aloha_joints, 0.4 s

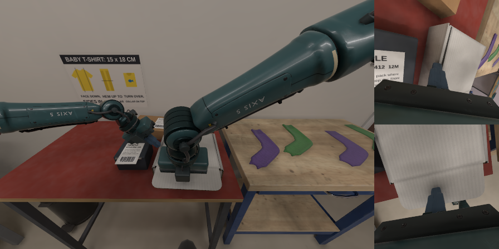R joints 134 7 -117 118 -71 59 100, 353 7 108, 25 -1 -97, -4 -100 0, 0. L joints 110 47 -116 100 -60 46 41, 512 123 95, 19 -54 -82, -3 -84 55, 0. Torso joints 279. Base. Head 0 32. Camera 118 0 430, 85 0 -52, 0 -100 0
[1.927, 0.819, -2.017, 1.742, -1.053, 0.808, 0.723, 0.00, 2.338, 0.118, -2.044, 2.052, -1.242, 1.022, 1.750, 0.00, 0.279, 0.000, 0.000, 0.000, 0.001, 0.551]

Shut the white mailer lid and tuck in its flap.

[1.924, 0.814, -2.022, 1.741, -1.058, 0.806, 0.725, 0.00, 2.334, 0.118, -2.047, 2.045, -1.243, 1.023, 1.744, 0.02, 0.279, 0.000, 0.000, 0.000, 0.003, 0.553]
